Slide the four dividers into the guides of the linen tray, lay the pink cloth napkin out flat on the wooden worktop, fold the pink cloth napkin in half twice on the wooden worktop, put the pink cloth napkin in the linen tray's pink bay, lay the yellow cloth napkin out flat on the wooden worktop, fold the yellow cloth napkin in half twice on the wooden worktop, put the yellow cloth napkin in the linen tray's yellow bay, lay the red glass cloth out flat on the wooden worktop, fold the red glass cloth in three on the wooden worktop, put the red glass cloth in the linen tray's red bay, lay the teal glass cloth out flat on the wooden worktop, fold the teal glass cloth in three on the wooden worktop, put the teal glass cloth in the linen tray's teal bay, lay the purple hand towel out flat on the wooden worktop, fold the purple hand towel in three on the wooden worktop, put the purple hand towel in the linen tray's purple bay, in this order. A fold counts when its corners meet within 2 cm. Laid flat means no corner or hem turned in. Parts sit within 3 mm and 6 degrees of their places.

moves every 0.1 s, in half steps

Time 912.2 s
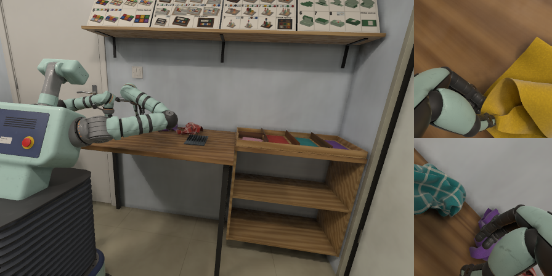C515 R396550563503597525514475596033t513516605i518562605m503562605e452542497 L342578556440579513423438517000t510465604i516455605m503455605e281544552

hold
hold
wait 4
L496498498
hold
hold
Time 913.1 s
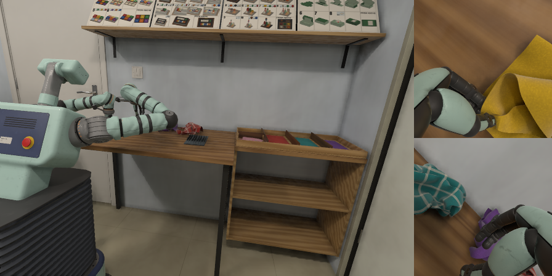C515 R396550563503597525514475596033t513516605i518562605m503562605e452542497 L342578557440579513423438517000t510465604i516455605m503455605e280544552

hold
hold
L500496496500500496500e500516500
L500494496499500490500t504489496i501507497m501502499
L500494498498500482500t503503500i501496500m500494500
L500496498495500478500t503504501m500496501
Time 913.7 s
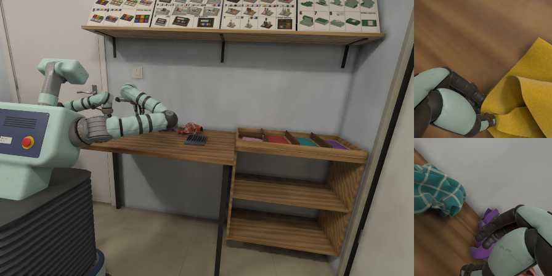C515 R396550563503597525514475596033t513516605i518562605m503562605e452542497 L343578556446583512419444518000t511465603i517455605m503454605e278548552

L500494498495500476500t502511501i500490501m500491501
L502492498495500474500t501507501i500495501m500497501
L502490496495500474500t500509500i500493500m500493500
L502486498495500474500t500502500i500499500m500499500
L500482498495500476500t500506500i500494500m500494500e485538496
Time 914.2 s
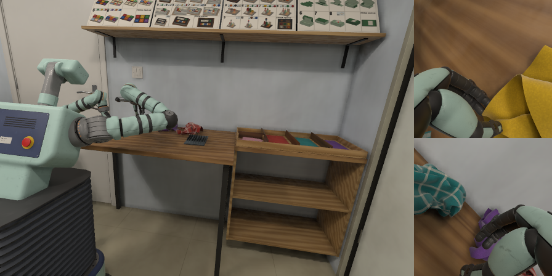C515 R396550563503597525514475596033t513516605i518562605m503562605e452542497 L344577556467594508408466520018t513476604i517445605m503445606e272556552

L500480496493500477500t500502500i500498500m500498500
L498476496496500480500t500507500i500493500m500493500
L494474499496500484500t500502500i500498500m500498500
L492472497496500486500t500506500i500494500m500494500
L487474495496500486500t500502500i500499500m500499500
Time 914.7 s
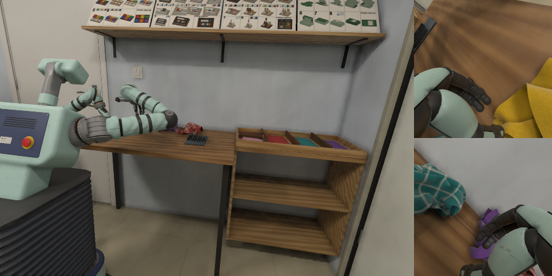C515 R396550563503597525514475596033t513516605i518562605m503562605e452542497 L344570555486599503403485521031t513482604i517438605m503438606e268561552

L483476496496500486500t500506500i500495500m500495500
L481478496498500486500t500502500i500499500m500499500
L479482494499500488500t500504500i500496500m500496500
L475488495497500488500t500502500i500498500m500498500
L473490495497500488500t500503500i500496500m500497500
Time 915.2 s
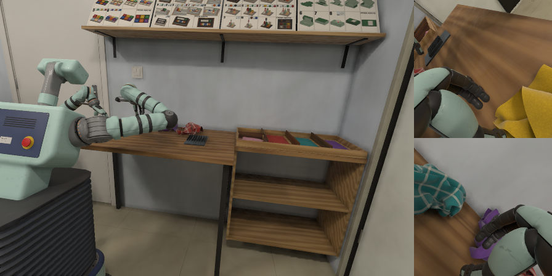C515 R396550563503597525514475596033t513516605i518562605m503562605e452542497 L339566555498600501402498521040t512487604i517434605m503434606e261564551

L471490493497500490500i500498500
L471492493497500490500t500503500i500497500m500497500
L471492493497500488500
L471492493497500488500t500502500i500498500e478526488
L471492493497500490500t500502500i500498500m500498500
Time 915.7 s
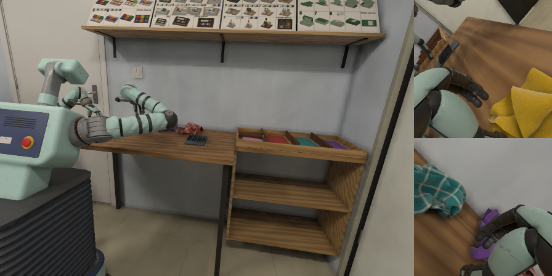C515 R396550563503597525514475596033t513516605i518562605m503562605e452542497 L332564553508600499403508521046t512490604i518431605m503431606e253569548

L471492493499500490500t500502500
L473492493499500490500t500502500i500498500m500498500
L475492493497500490500t501502500
L475494493497500490500i500498500m500498500
L479494492497500492500i500499500
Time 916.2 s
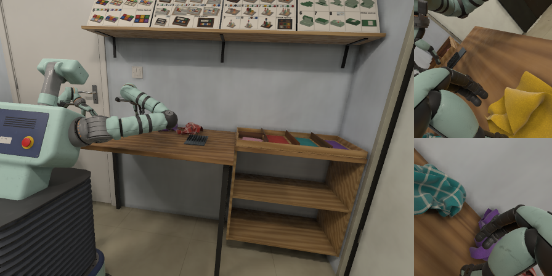C515 R396550563503597525514475596033t513516605i518562605m503562605e452542497 L325563552518598497404518520051t513492605i518429605m503429606e246574544

L483494494497500494500t500501500
hold
L496496498
hold
hold
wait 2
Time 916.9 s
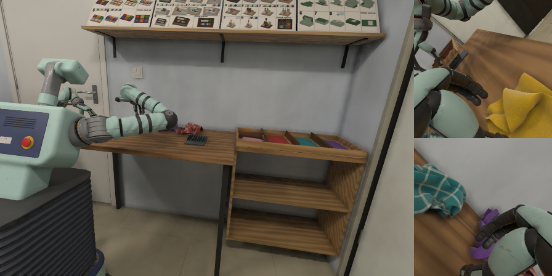C515 R396550563503597525514475596033t513516605i518562605m503562605e452542497 L323562551520598496404521520052t513493605i518428605m503428606e244575543

L502498496
hold
L500496498
hold
hold
L502504496500504498500t500501500i500499500
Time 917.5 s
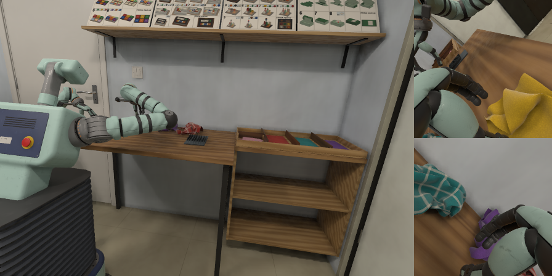C515 R396550563503597525514475596033t513516605i518562605m503562605e452542497 L323563551520598496404521521052t513493605i518428605m503428606e244575543

L505510491500508496500t500502500i500498500m500498500
L507516489500510496500
L509520489499514494500t500503500i500498500m500497500
L509520489499516494500i500498500e521534491
L508520487500514496500t500503500i500497500m500498500
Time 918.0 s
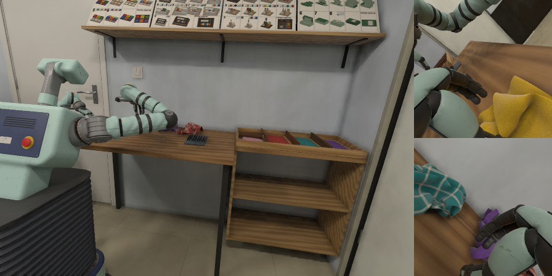C515 R396550563503597525514475596033t513516605i518562605m503562605e452542497 L326568549524597492408525531058t513496605i518426605m503425606e247581542

L510520487499514494500
L510522487497514494500
L507522491497508494500
L505522495
L505520495500500496500
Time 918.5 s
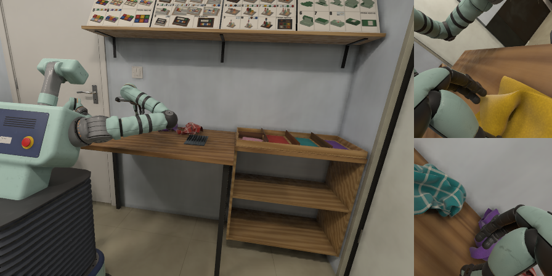C515 R396550563503597525514475596033t513516605i518562605m503562605e452542497 L328575546528595488413530538061t513498605i518424605m503424606e250588539

L503514496498500496500
L502506498
hold
hold
hold
L502496498
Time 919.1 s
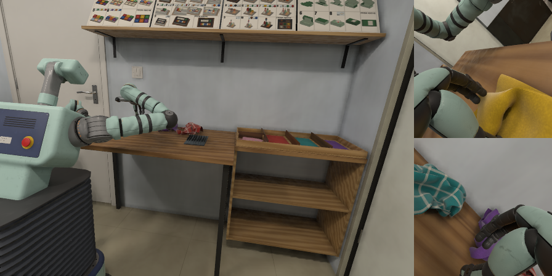C515 R396550563503597525514475596033t513516605i518562605m503562605e452542497 L329577546529595488413532538061t513498605i518424605m503424606e250591537

L505496495
L509494493
L511494493
L511496493
L511496491502500500500
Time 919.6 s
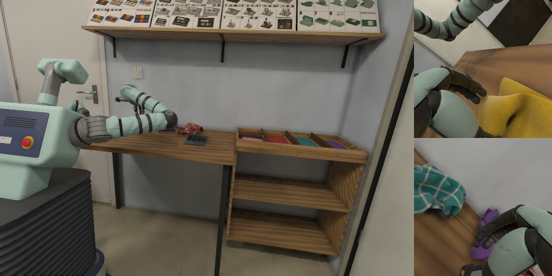C515 R396550563503597525514475596033t513516605i518562605m503562605e452542497 L332576545529595488413532538061t513498605i518424605m503424606e252591538

L513494490
L513494492e518504502
L511494493500500502500e519504504
L511492493e513498507
L509490493502500502500e509490507
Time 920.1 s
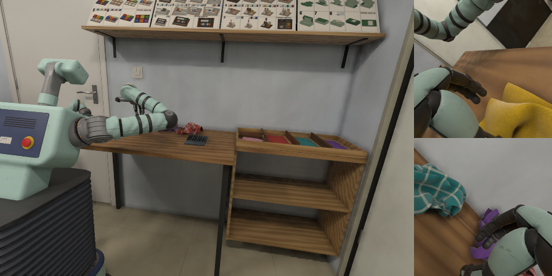C515 R396550563503597525514475596033t513516605i518562605m503562605e452542497 L336575543528595488413530538061t513498605i518424605m503424606e256590539

L507486493502500504500e507486509
L505484493502500504500e507484511
L505486493502500504500e509486511
L507484493502500504500
L507484493501500506500
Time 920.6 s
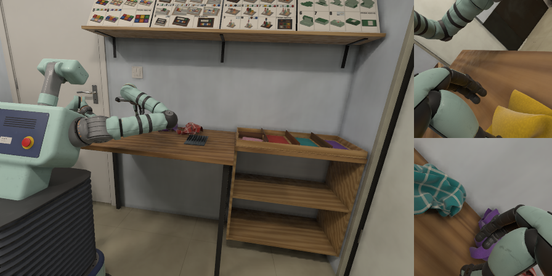C515 R396550563503597525514475596033t513516605i518562605m503562605e452542497 L338572542524597490411526539061t513498605i518424605m503424606e258586542

L507486491501500506500
L507490489502500504500
L509492489502500504500
L509492489503500506500
L508492487503500506500
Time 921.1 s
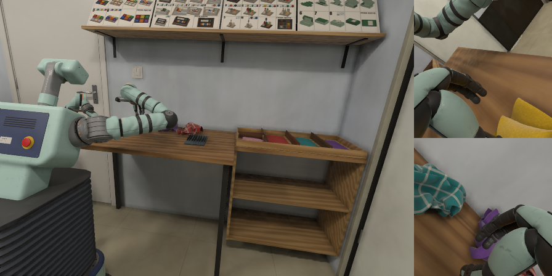C515 R396550563503597525514475596033t513516605i518562605m503562605e452542497 L340570539518598492410520539061t513498605i518424605m503424606e260581545

L508494487503500506500
L508494487503500506500
L508494487503500506500
L507492489502500504500
L503494494502500502500
